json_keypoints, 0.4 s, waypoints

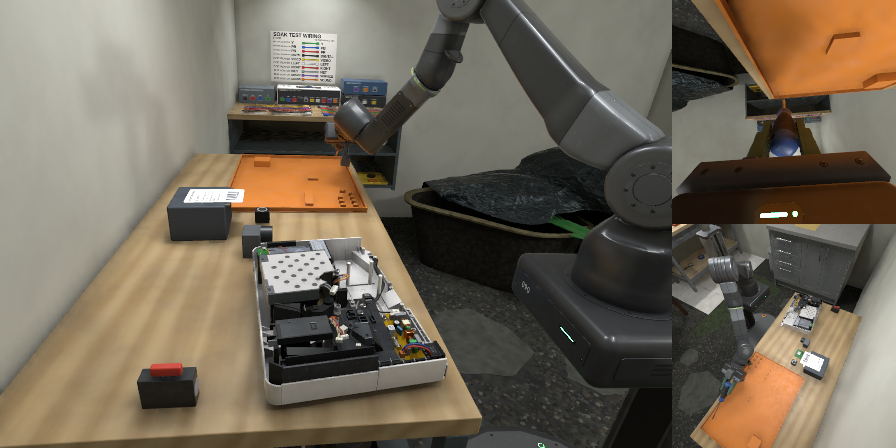R 471 -651 111, 3 -88 -47, 100 4 0, 33. Camera 566 523 379, -7 -91 -41, -100 6 5
{"arm": {"points": [467.2, -544.8, 167.1, 444.8, -651.6, 110.7, 497.8, -649.5, 110.5]}}

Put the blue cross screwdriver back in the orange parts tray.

{"arm": {"points": [467.0, -548.7, 151.0, 460.9, -655.0, 94.6, 481.3, -654.2, 94.6]}}
